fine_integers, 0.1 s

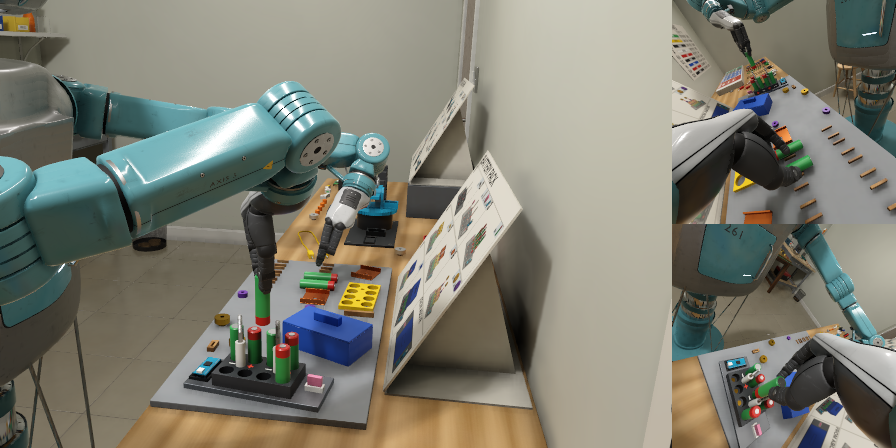R 500 -148 170, 0 0 -100, -35 94 0, 5, tips 15 33 124, 16 61 125, 7 45 64. L 549 247 62, -35 2 -94, 6 100 0, 13, tips 16 -27 125, 15 -67 126, 6 -44 74. Camera 611 -827 442, -3 96 -28, 100 4 2
50044,-14846,17029,-5539,30880,-6,479,1540,3299,12429,1551,6103,12502,695,4451,6371,54902,24688,6173,-856,-27842,-144,1287,1561,-2731,12454,1524,-6679,12586,625,-4356,7425

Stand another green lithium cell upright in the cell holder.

50047,-15001,15426,-5441,30977,-28,0,1661,4549,12062,1735,4965,12132,693,4452,6360,54884,24661,6200,-852,-27837,-155,1307,1555,-2743,12453,1513,-6652,12583,615,-4366,7446
